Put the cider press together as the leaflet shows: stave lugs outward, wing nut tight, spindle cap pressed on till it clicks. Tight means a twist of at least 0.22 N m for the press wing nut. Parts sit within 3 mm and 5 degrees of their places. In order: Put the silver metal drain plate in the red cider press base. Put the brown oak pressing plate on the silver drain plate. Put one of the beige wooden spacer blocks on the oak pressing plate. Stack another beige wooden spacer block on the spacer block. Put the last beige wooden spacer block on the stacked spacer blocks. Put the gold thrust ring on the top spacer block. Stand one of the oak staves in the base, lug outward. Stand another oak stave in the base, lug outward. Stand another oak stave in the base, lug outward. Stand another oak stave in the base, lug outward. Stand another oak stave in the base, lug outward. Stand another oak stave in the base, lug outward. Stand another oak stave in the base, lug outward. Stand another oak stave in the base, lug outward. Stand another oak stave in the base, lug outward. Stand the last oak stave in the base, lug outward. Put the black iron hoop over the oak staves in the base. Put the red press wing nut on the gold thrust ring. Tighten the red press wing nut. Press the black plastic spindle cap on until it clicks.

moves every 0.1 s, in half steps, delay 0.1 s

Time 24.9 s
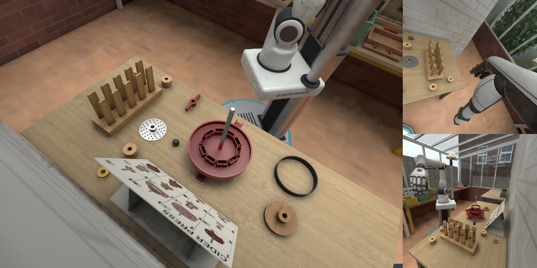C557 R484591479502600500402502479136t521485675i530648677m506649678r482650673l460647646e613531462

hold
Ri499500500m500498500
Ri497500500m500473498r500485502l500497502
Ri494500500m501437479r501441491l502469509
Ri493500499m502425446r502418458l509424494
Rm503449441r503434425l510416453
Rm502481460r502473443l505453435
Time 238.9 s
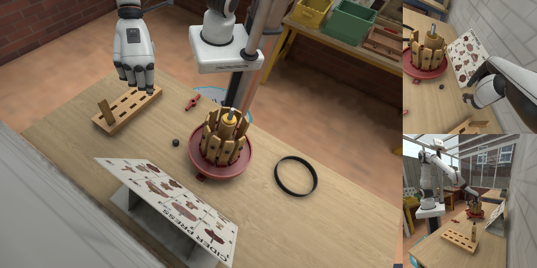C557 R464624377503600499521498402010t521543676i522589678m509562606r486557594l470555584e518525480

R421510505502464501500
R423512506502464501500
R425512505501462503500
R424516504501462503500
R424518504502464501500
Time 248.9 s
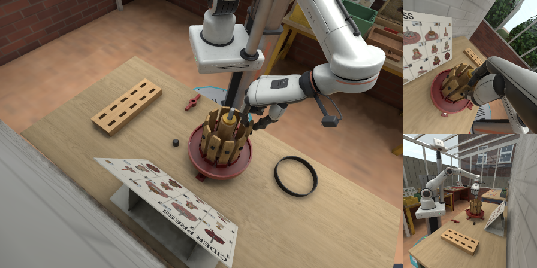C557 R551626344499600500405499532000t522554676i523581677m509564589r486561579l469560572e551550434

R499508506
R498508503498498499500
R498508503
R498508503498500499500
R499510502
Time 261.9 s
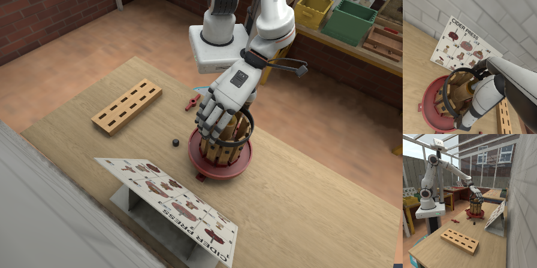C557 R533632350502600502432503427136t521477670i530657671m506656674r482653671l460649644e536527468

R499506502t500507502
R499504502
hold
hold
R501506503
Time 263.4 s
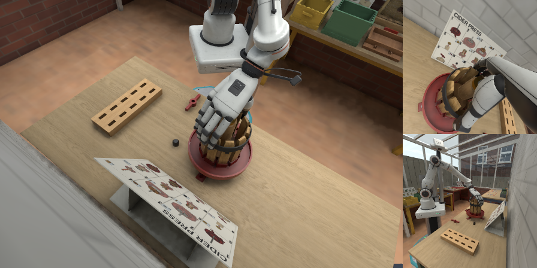C557 R533640350502600501432503427136t521474668i530660669m506659672r482656669l460653642e536528464

Rt498493496i500506496r501509493l500510492
Rr500508494
R499494502t499499499
R499472502l500501499
R499446502
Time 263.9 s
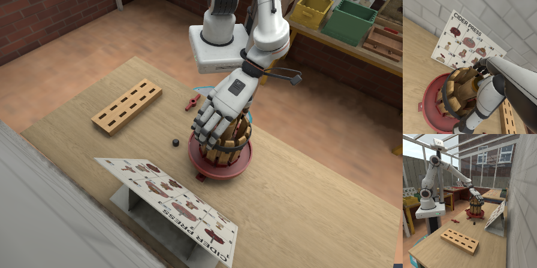C557 R533639350502600502432503427136t520466664i530668664m506668665r482668660l460665633e536528465

R499422502
R499410502t500499500l500501499
R499402502
R499400502
R501418503
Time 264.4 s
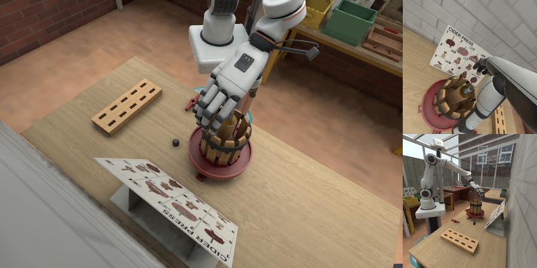C557 R533616350502600501432502427136t521465664i530667664m506668665r482669660l460664633e535525473

R501442503
R499470502
R499490502
hold
hold
Ri499500500
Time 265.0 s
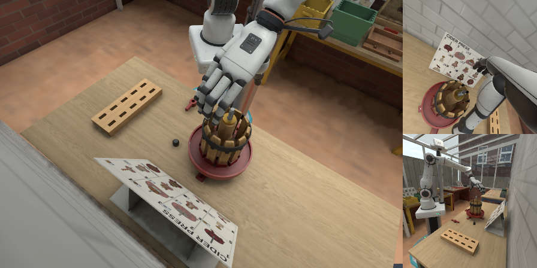C557 R534606350502600501432503427136t521465664i530667664m506668665r482669660l460664633e534525476

Rt500502501i498498502m500490502r500498501
Rt502507505i495492507m500449501r500467507l500490507
Rt501514509i493487509m501410474r501414490l504444518
Rt499517510i494485509m503416446r503402453l508403491
Rt501513506i497488505m503455450r503435433l508412446
Rt500506503m502487474r502480454l506459437
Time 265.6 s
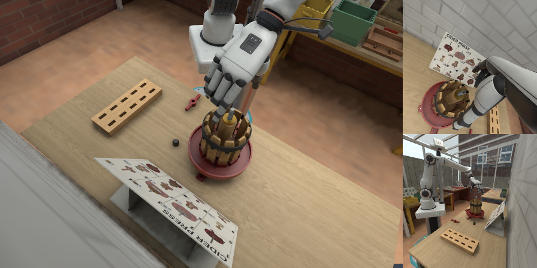C557 R534606350502600502432503427115t521478673i523655673m507575637r483579645l464596650e534525476

Rm500497490r501497480
Rm500499493r501499494l500501489
Rr500500497l501500497
Rr500500498l501500498
Rr500500498
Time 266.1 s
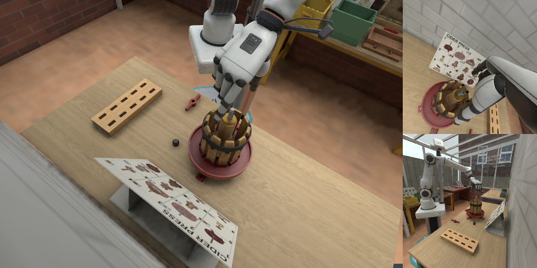C557 R534606350502600502432503427099t521484675i522648676m509562606r486558595l470555586e534525476

hold
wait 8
R488498521500510500500t500503501i499489502
R477502540500522500500t500508501i499483502
R472514556500532500500t500511501i500482501
R470528564499536502500t500512500i500487500
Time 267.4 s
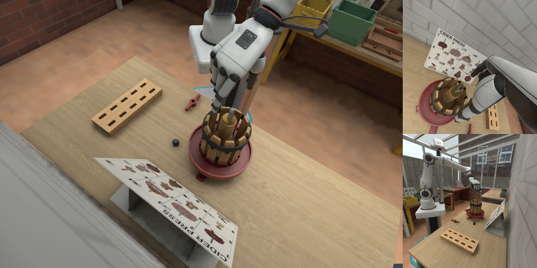C557 R531607356503600501424503435085t522491677i521633678m509562605r486557594l470555585e534524478

R471542566501536503500t500511500i500487500
R471548566502536501500t500512500i500486500
R473552566503536499500t500512500i500487500
R473554566502538501500t500512500i500488500
R473556566502538501500t500511500i500490500
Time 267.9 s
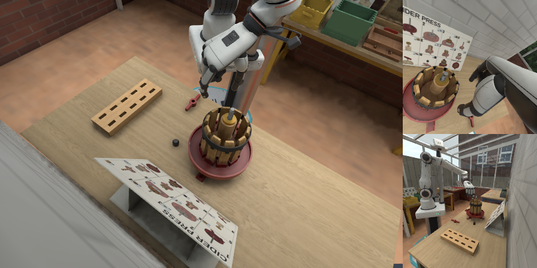C557 R524619372503600499407503464055t522510677i521611678m509562605r486557594l470555585e533523484

R473558566502538501500t500511500i500496500
R474558564502536501500t500511500i500497500
R475560562502536501500t500510500
R476562560503536499500t500501500i500495500l500500499
R477564559503536499500t500501500i500499500l500501500
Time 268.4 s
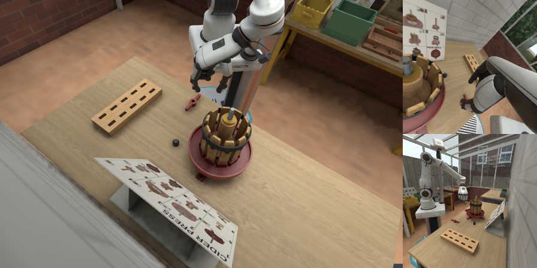C557 R518635388502600498400502498034t522527677i522604678m509562605r486557594l470555585e533523483

R476564558502538501500t500502500i500499500
R475566559502538501500t500510499i500494499m500500498r500500498l501500498
R476568560502536501500t500502500i500501500m500500501r500499500l501500500
R477572559502534501500m500500501r500500501
R477576559502536501500t500497500r500500501l500500501
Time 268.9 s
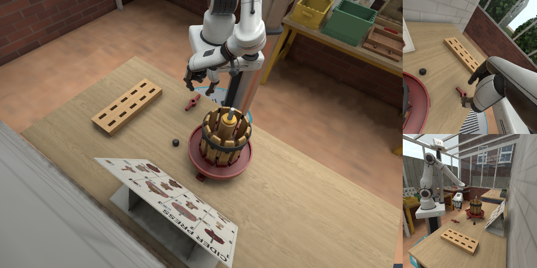C557 R512654404502600498405502532029t522531676i522601678m509562605r486557593l470556584e533525476

R477576556500534500500
R482576547500528500500
R487572539500522500500
R491554523500512500500
R497534510
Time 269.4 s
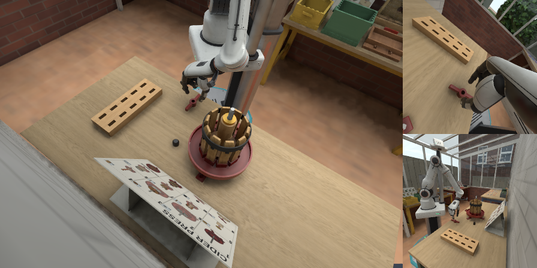C557 R507674415501600498417502556032t522529676i522603678m509562606r486557594l470556584e533529462

R500516504
R500504500
hold
hold
R499512502
R499524502
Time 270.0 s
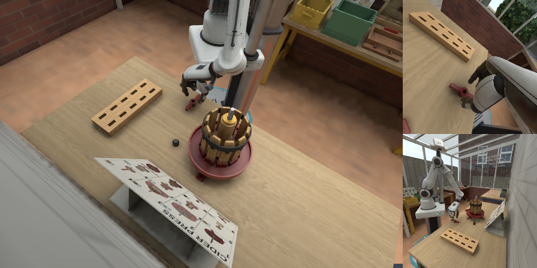C557 R507678416501600498417502556032t522529676i522603678m509562606r486557594l470556584e533531458

R499528502
R502524501t500503500i500498500
R501518503t500505500i500496500
R499512502
R499504502t499504500i499496500
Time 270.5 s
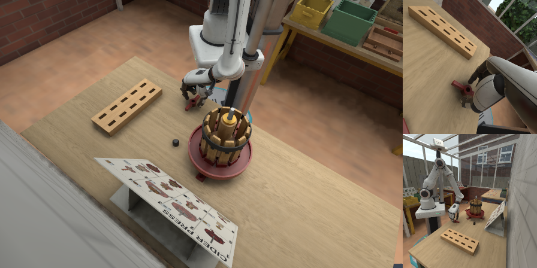C557 R507684416501600498417502556028t522532676i522602678m509562605r486557594l470556584e533534451

Ri499496500
Rt500503500i500496500
Rt500503500i500495500
Rt500503500i500495500
Rt500503500i500495500
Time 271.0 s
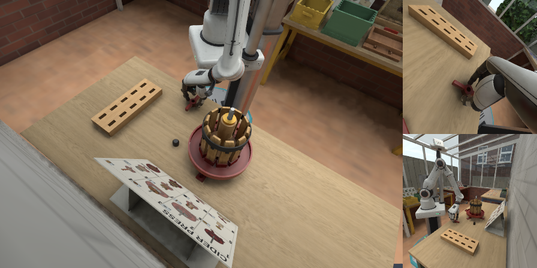C557 R507685416501600498417502556020t521537676i522596678m509562605r486557594l470556584e533534451

Rt500503500i500495500
Rt500503500i500495500
Rt500504500i499500500
Rt500503500i500495499
Rt501510497i502487496m500500496r500501497l501500497
Rt502517495i503480494r500500496
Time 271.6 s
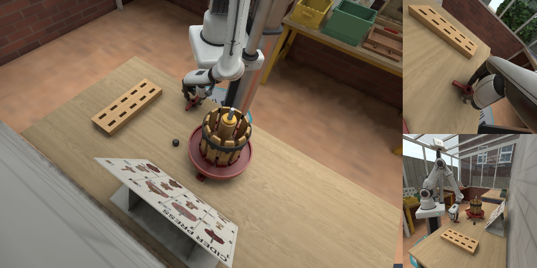C557 R507685416501600498417502556014t521541677i521592679m509562605r486557594l470556584e533534451

Rt502518495i503479494m500500495r500500496l501501496
Rt502519495i503480494m500500495r500500496l501501496
R502500501r500500496
Rm500500496r500501496l500501497
Rm500500496r500501496l500501497
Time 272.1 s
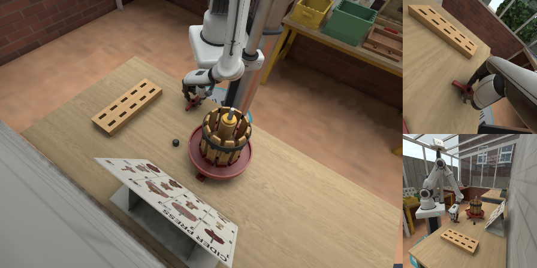C557 R507685416501600498417502556013t521542676i522589678m509562598r486557587l470557579e533534451

hold
Rm500500496r499501496l500501497
hold
R500486500m500501496r500501497l500501497
R500464500r500502498
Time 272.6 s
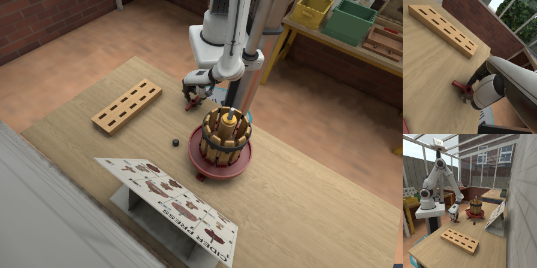C557 R507685416501600498417502556013t521542676i522589678m509562592r486558582l469558574e533534451

R502438492
R505418475500498500500
R508410458503496499500
R510410450503496499500
R513412445500494500500
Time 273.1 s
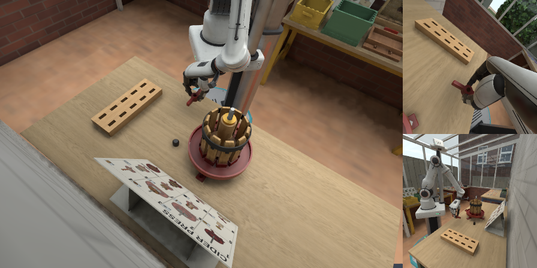C557 R508669411501600498416502555013t521541676i522589678m509563590r486560580l469559572e533529462

R514412444500494500500
R514416444500494500500
R515416439500492500500
R517418438500492500500
R517418438500494500500
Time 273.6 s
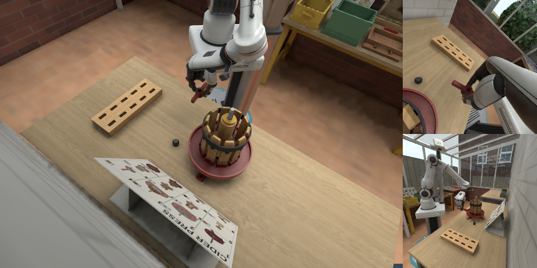C557 R513643394502600499413502549013t522541676i522589678m509563590r486560580l469559572e534527468

R520420438500494500500
R523420437499492502500
R523422437499492502500
R525422438498492499500
R528424435498490499500
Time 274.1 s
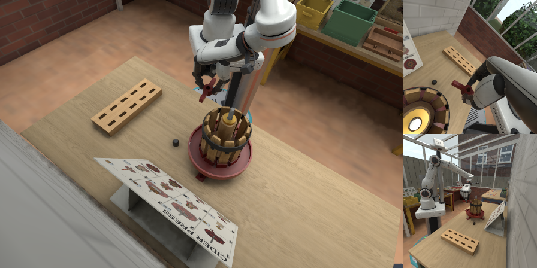C557 R518624378501600500410501544013t522541676i522589678m509563590r486560580l469559572e535528464

R532428433497490501500
R534436430497490501500
R538438427498490499500
R540456431498490499500
R543480435497490498500
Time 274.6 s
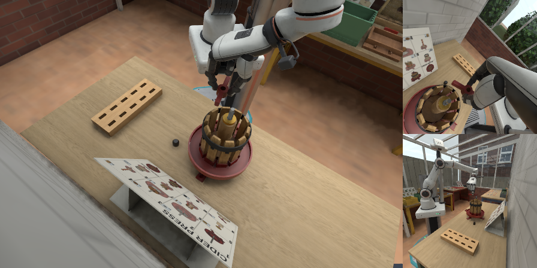C557 R527605359501600500407501536013t522541676i522589678m509563590r486560580l469559572e539534453

R534506453498492499500
R515522479
R502522497
hold
hold
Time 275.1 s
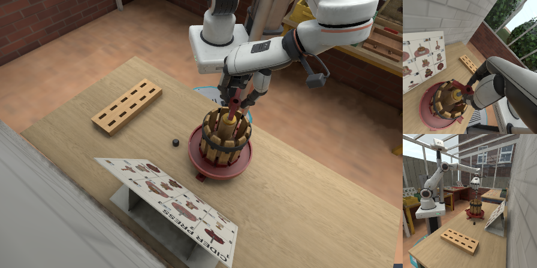C557 R534606349501600500405501531013t522541676i522589678m509563590r486560580l469559572e543540444

hold
R497498501498500499500
hold
R498498503
hold
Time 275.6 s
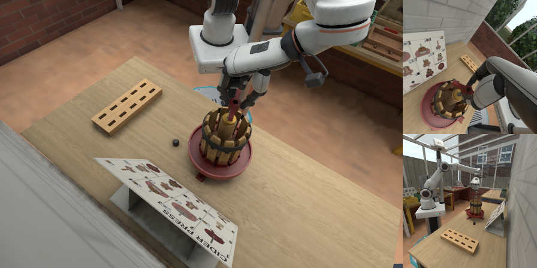C557 R534607349502600499405502531013t522541676i522589678m509563590r486560580l469559572e542540444

hold
R499496502
hold
R499502502
R498506503
R498506503499500502500
R498504503
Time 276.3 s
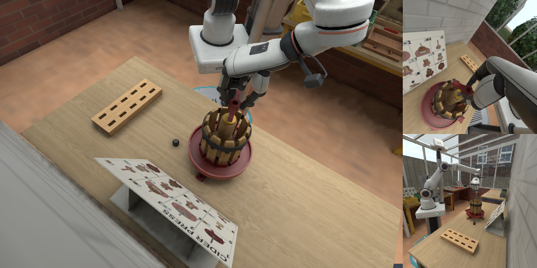C557 R534608349502600499405502531013t522541676i522589678m509563590r486560580l469559572e542540444

R501506503
R501508503
R498506503
R498506503
R499506502
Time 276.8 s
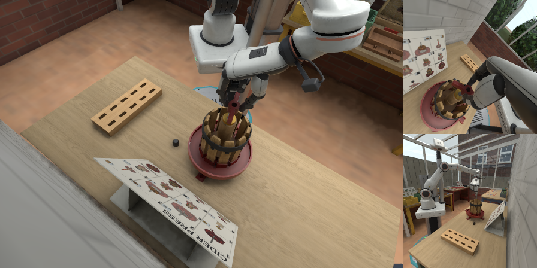C557 R534610349501600498405501531013t522541676i522589678m509563590r486560580l469559572e543540444

R499506502
hold
hold
hold
hold
hold
